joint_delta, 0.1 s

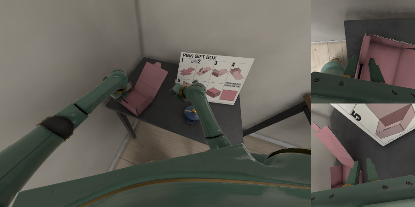R joints 9 10 -6 109 42 -81 74, 514 -198 957, 68 25 -70, -40 -67 -63, 18. L joints 54 13 -60 74 69 -115 127, 542 124 934, 22 19 -96, 66 -75 0, 30. Torso joints 436. Base. Camera 107 -13 1462, 56 -11 -82, -19 -98 0

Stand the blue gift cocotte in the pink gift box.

R492498501534494412544502 L503504508526525460526500 B500500500
